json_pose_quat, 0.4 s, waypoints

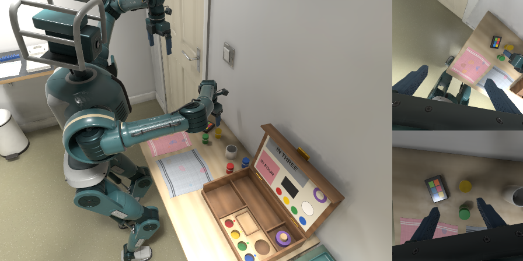R 525 41 121, 14 7 -99, 48 -88 0, 72. L 342 269 412, 1 0 -100, 50 -87 0, 110. Base. Camera 193 -824 944, 20 69 -70, 96 -28 0
{"right": {"position": [0.525, 0.041, 0.121], "rotation": [0.018, -0.966, -0.245, -0.076], "gripper": 0.072}, "left": {"position": [0.342, 0.269, 0.412], "rotation": [0.001, 0.966, 0.258, 0.003], "gripper": 0.110}, "base": [0.000, 0.000, 0.000]}

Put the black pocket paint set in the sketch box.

{"right": {"position": [0.520, 0.101, 0.088], "rotation": [0.020, -0.953, -0.296, -0.066]}}
